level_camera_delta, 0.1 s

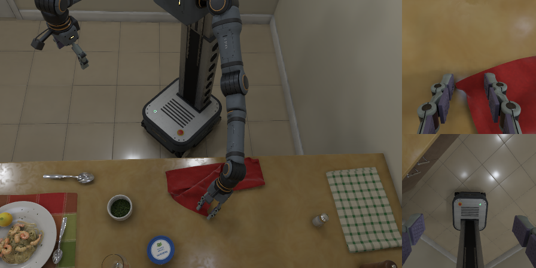R -342 889 718, 0 100 0, -75 0 66, 106. L 125 1267 321, -36 85 -39, -74 -1 67, 40. Camera 1295, 7 89 45, 100 -8 0

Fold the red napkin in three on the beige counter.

R500500500500500500501 L501507500500500500500
